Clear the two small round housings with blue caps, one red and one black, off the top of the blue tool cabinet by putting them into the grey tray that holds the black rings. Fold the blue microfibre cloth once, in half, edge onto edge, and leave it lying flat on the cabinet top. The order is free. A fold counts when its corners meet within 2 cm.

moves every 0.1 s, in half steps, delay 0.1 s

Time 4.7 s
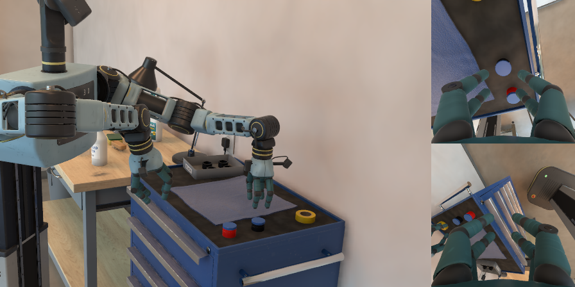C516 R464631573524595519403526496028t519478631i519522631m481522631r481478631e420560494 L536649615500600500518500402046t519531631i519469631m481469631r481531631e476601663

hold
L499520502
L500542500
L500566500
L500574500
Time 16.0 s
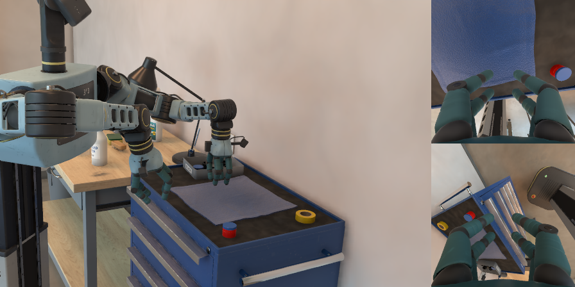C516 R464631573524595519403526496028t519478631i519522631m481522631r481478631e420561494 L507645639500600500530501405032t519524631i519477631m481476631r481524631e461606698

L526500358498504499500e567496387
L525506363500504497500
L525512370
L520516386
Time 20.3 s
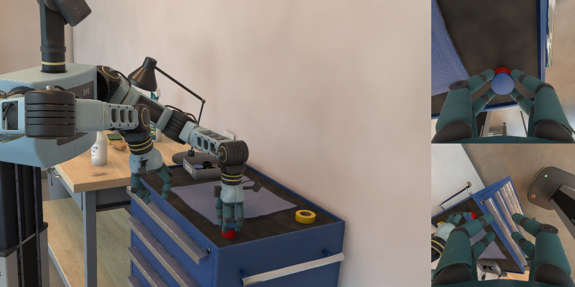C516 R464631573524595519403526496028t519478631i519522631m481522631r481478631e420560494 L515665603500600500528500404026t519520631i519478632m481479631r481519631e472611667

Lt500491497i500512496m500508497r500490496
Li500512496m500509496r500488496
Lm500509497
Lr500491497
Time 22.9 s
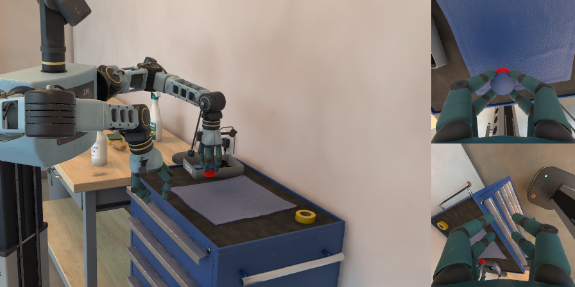C516 R464631573524595519403526496028t519478631i519522631m481522631r481478631e420561494 L498645677501600500532500405022t519518631i519480631m481482630r481517631e438579723

L467498631
L467498631500498500500
L467498631500496500500
L467498631
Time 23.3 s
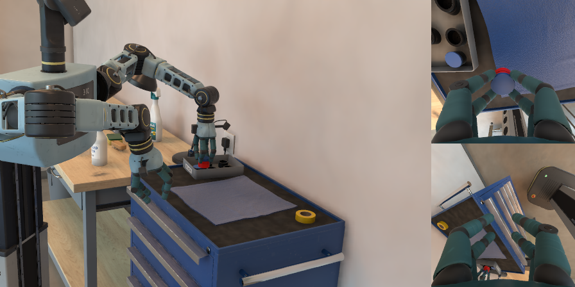C516 R464631573524595519403526496028t519478631i519522631m481522631r481478631e420561494 L493646699500600500534500406022t519518631i519480631m481482630r481517631e426565726

L467500631
L468504630503498500500
L471512622503498500500t500492497i500513496m500510497r500489496
L473520610t500491497i500515495m500511496r500487495
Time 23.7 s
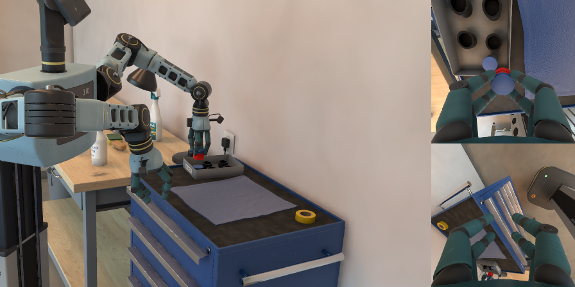C516 R464631573524595519403526496028t519478631i519522631m481522631r481478631e420561494 L488646721500600499535499406022t519518631i519480631m481482630r481517631e419558725

L477524588t500490497i500516495m500512496
L481522564
L489514534
L493506515
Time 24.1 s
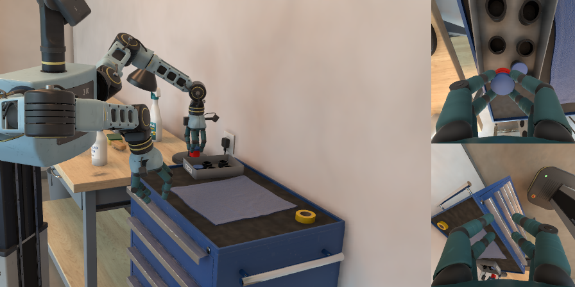C516 R464631573524595519403526496028t519478631i519522631m481522631r481478631e420561494 L484650738500600500536500407021t519518631i519480631m481482630r481516630e418558725

Lt500494498i500511496m500507498r500492497
hold
hold
Lt499494498i500512496
hold
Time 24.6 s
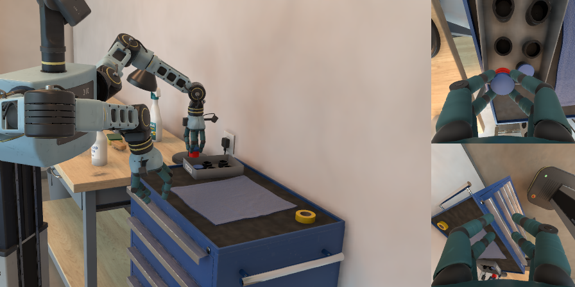C516 R464631573524595519403526496028t519478631i519522631m481522631r481478631e420561494 L484651740500600500536500407022t519518631i519480631m481482630r481517630e418558725

L498498496
hold
hold
L497496498
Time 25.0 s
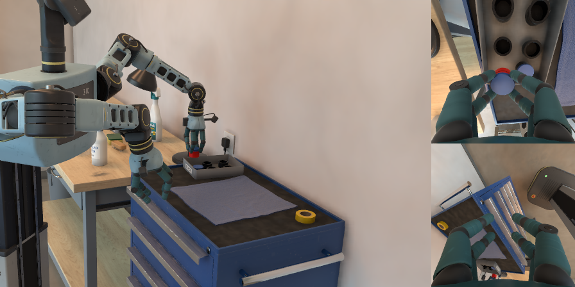C516 R464631573524595519403526496028t519478631i519522631m481522631r481478631e420561494 L484651740500600500536500407022t519518631i519480631m481481630r481517630e418558725

hold
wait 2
L497514500
L497530500
L497544500
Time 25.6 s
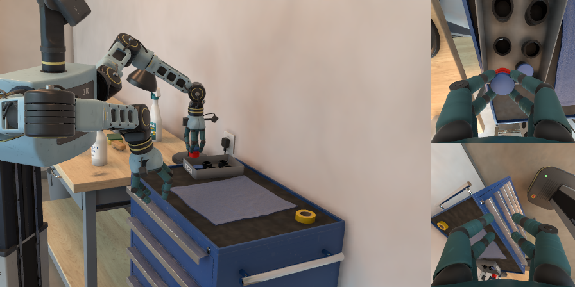C516 R464631573524595519403526496028t519478631i519522631m481522631r481478631e420561494 L484652740500600500536500407022t519518631i519480631m481481630r481517630e419559726

L497548500
L496548499
L497542498t500492498i500514495m500509497r500490497
L497532498t500491497i500515494m500511496r500489496
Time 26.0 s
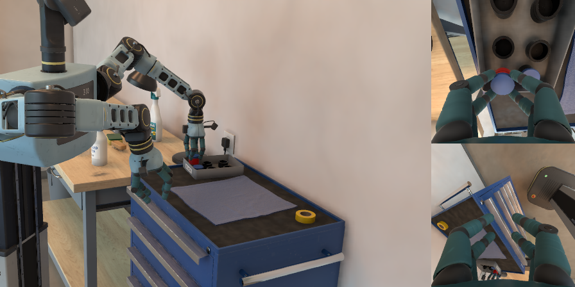C516 R464631573524595519403526496028t519478631i519522631m481522631r481478631e420561494 L484659740500600500536500407022t519518631i519480631m481481630r481517630e421562726

L497524498t500492497i500514495m500509497r500490497
Lt500494498i500512496m500508498r500492498
hold
hold
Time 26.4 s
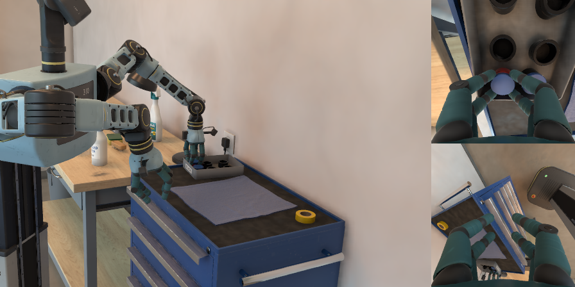C516 R464631573524595519403526496028t519478631i519522631m481522631r481478631e420561494 L484664740500600500536500407021t519518631i519481631m481482630r481517631e423564726

hold
R502502504496494495500 Lt500497499i500506498m500504499r500495499
R507504513493486492500 Lt499500500i500499500m500500499r500500499
R514506521491478488500 L498500499t500502500i500498500m500498500r500502500
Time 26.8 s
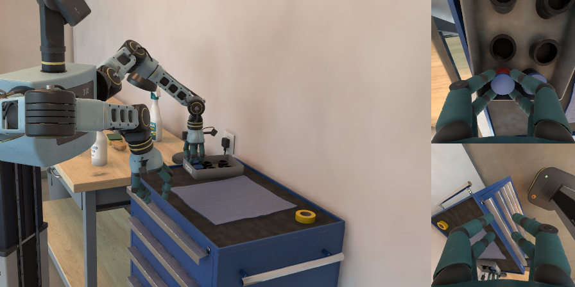C516 R465631574526595518404527492028t519478631i519522631m481522631r481478631e422560495 L484664740500600500536500407023t519519631i519480631m481481631r481518631e423564726

R519508527488472486500 Lt500504500i500496500m500496500r500504500
R524510534486466482500
R526510538485462481500 L498498499r500503500
R528510539483460479500e539492545 L496488499t500501500i500499500r500503500
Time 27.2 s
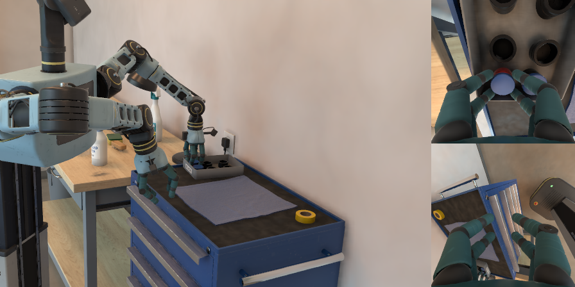C516 R468632578530594516409533476028t519478631i519522631m481522631r481478631e426560499 L484665740500600500536500407030t519522631i519476631m481478631r481521631e423564726

R526510538484458478500e534492544 L496476499t500501500m500499500
R526510538484458478500e531492542 L497462498r500502500
R526510538484458478500 L497454498m500499500
R528510539484460478500 L503442492
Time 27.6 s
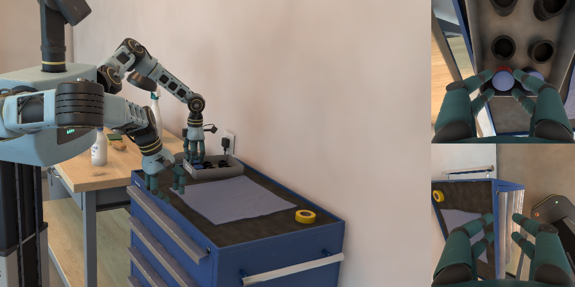C516 R474634585537592516422540451028t519478631i519522631m481522631r481478631e432559506 L484661740500600501536500407031t519523631i519476631m481477631r481523631e422562726

R528512539484460478500 L507434488
R528512539484460478500 L515432481500498497500t499501500e483488499
R528512539483460479500 L520438475501498496500
R528510539484458478500 L527454465505496491500
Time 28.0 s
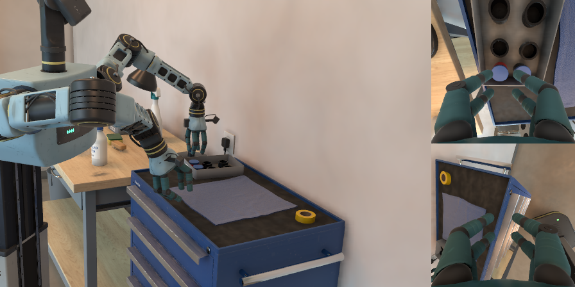C516 R479637592544588516442542431028t519478631i519522631m481522631r481478631e437559513 L486650738501600501537500407032t519524631i519476631m481476631r481524631e419559726

R528510539486458479500 L535468459507494488500
R527512536486458479500 L542482449508490483500
R529512538484460478500 L547490443509490482500
R529512538484460478500e515498542 L551494438509490482500
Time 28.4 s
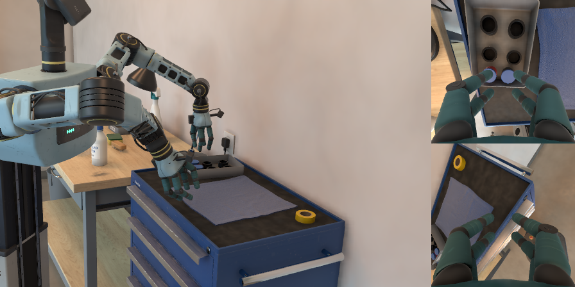C516 R484639599550584520466541415028t519478631i519522631m481522631r481478631e440559520 L492645731508600505540501409032t518524631i519476631m481476631r481524631e418557725

R528510539484460478500 L553498438509492482500
R529510538483458479500 L553500438509492482500
R529510538483458479500 L553500438510492480500
R527512536483458479500 L553500435510490480500
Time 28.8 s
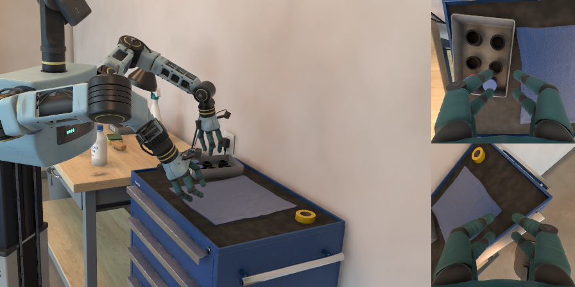C516 R491641607555580525495533406028t519478631i519522631m481522631r481478631e443559528 L503645720519597512546502411032t518524631i519476631m481476631r481524631e423561725

R526510538484460478500 L553500435510490480500
R527510536484460478500 L554500433509492482500
R527510536486460479500 L555500436509492482500
R526512532486458479500 L555500436509492482500
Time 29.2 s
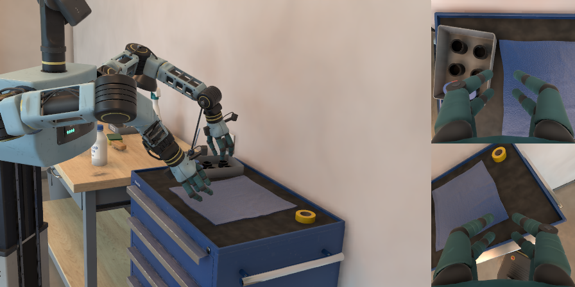C516 R495643613558576530518524405028t519478631i519522631m481522631r481478631e444560533 L512645710527594518550502414032t518524631i519476631m481476631r481524631e428566726

R522512530484458478500e506502532 L555500436510490480500
R520512523483460479500 L555500436510490480500
R515512519483460479500 L555500436510492480500
R512510517485462481500 L549506440510492480500
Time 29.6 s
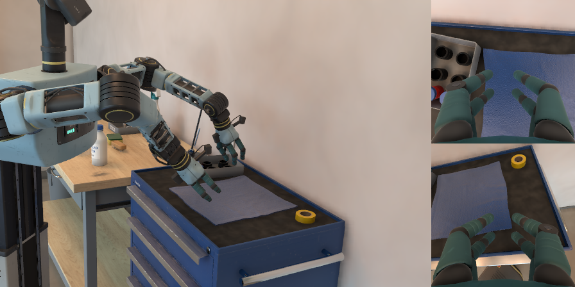C516 R500645619558572537543511410028t519478631i519522631m481522631r481478631e445561538 L522645700536590526555502417032t518524631i519476631m481476631r481524631e436577724

R512512514488466483500e505520509 L546510444509492482500
R517524521491476488500e509546507 L542516446508492483500
R525538530e512568514 L542520449508494486500
R527554534e511588519 L541528451
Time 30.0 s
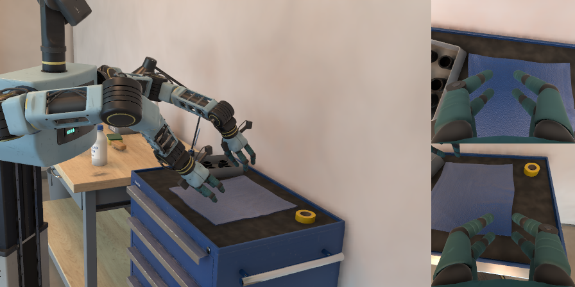C516 R503648622557570543559501419028t519478631i519522631m481522631r481478631e446564540 L530648691543585532559500420032t518524631i519476631m481476631r481524631e444589719

R527562531e507600518 L540534455e529540469
R520568523501500498500e501602516 L532536462e535538461
R516568515e496594515 L526532467
R510560510e493578515 L518528473
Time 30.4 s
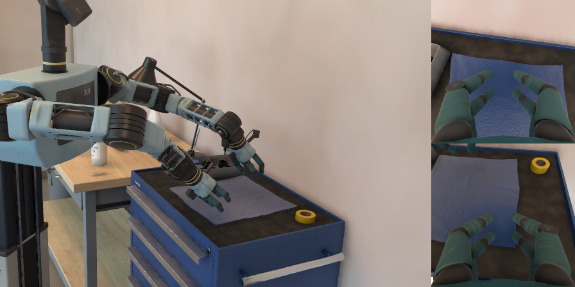C516 R508660628557570543560500420028t519478631i519522631m481522631r481478631e447583544 L538654683544583534560501420032t518524631i519476631m481476631r481524631e453599711

R505544506e493560512 L513524480
R500526503 L507516488
hold
hold
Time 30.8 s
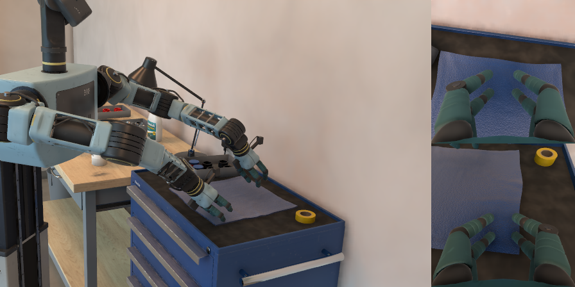C516 R509666629557569543560500420028t519478631i519522631m481522631r481478631e447590545 L540657681544583534560501420032t518524631i519476631m481476631r481524631e454601708

L497498498
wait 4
R498498496
hold
hold
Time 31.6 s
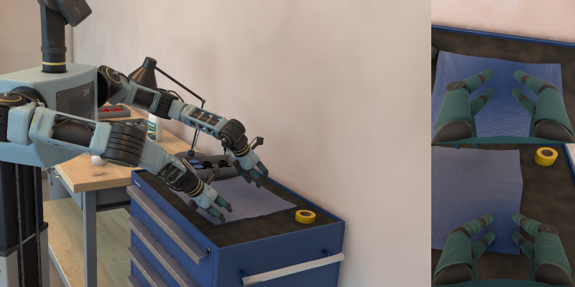C516 R509666629558569544560500420028t519478631i519522631m481522631r481478631e446590545 L540657681545583534560500420032t518524631i519476631m481476631r481524631e455602708

hold
R506500482 Lr500499500
R515500464 Lt500497500i500505499m500505499r500494499
R522498449 Lt500498500i500502500m500502500r500498500
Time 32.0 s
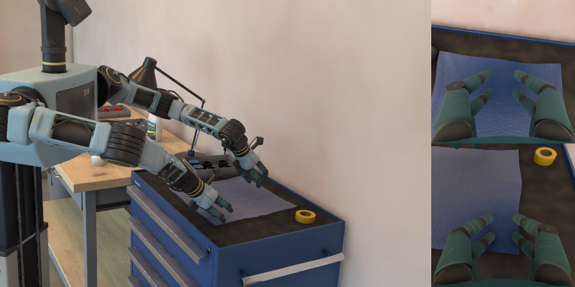C516 R510666626558569543560500420028t519478631i519522631m481522631r481478631e447590544 L540657681545583534560500420031t518524631i519476631m481477631r481523631e455602708

R526498444 Lt500497499i500505499m500505499r500495499
R524496446 Lt501500500i500499500m500499500r500501500
R524490450 Li500499501m500499501
R514466465
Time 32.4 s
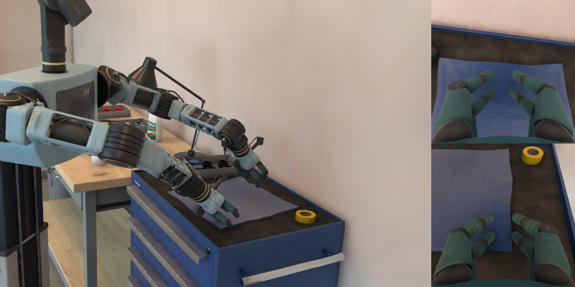C516 R514666618557569544560500420028t519478631i519522631m481522631r481478631e446589540 L540657681545583534560500420027t519522630i519479630m481479630r481520631e455602708

R502442484
R479434507
R459442527
R432466546e502482507
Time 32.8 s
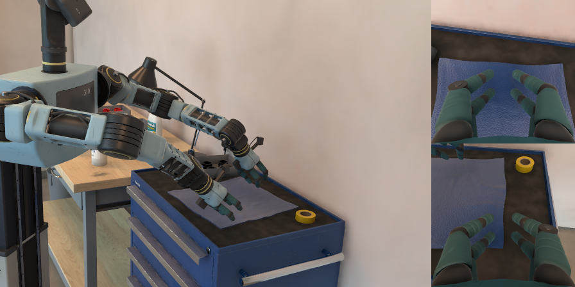C516 R515658616558569544560500420028t519478631i519522631m481522631r481478631e447582536 L540657681545583534560500420029t519522631i519478631m481478631r481521631e455602708

R414488562
R401504570
R398510573
R406508566
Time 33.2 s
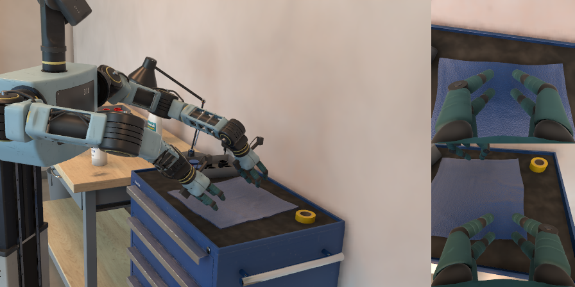C516 R501655626558569543560500420028t519478631i519522631m481522631r481478631e447582537 L540657681545583534560500420029t519522631i519478631m481478631r481521631e455601708

R418506558
R436504544
R453504532
R470504520e501500521
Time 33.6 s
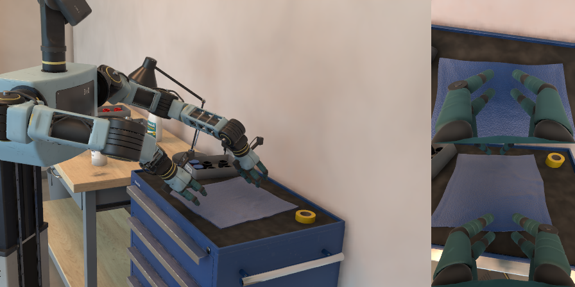C516 R488657636558569543560500420028t519478631i519522631m481522631r481478631e447586542 L540657681545583534560500420029t519522631i519478631m481478631r481521631e455601708

Re501496511
hold
R496498499
hold
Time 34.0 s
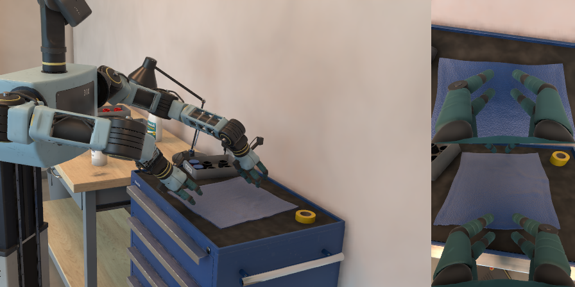C516 R485657638558569543560500420028t519478631i519522631m481522631r481478631e447587545 L540657681545583534560500420029t519522631i519478631m481478631r481521631e455602708

hold
R506504515501498498500 L509504512498502499500
R517510531504496495500 L522510524
R526518548505494494500 L535518540500506500500
R528524555506494492500 L540524543500506500500
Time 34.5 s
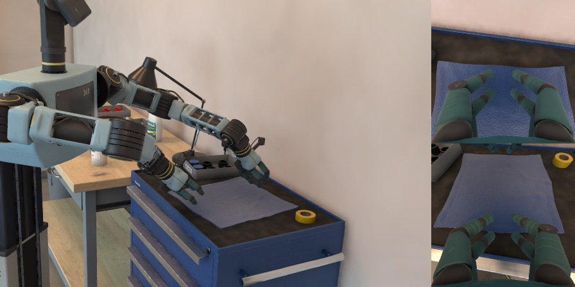C516 R487658641558568545561500421028t519478631i519522631m481522631r481478631e447588547 L542659683545583533559500419029t519522631i519478631m481478631r481521631e455602708

R525530550506494492500 L535532540501506498500
R519536537e485546539 L525536530
R510534520e484546523 L513534515
R503530510e485542513 L504526505
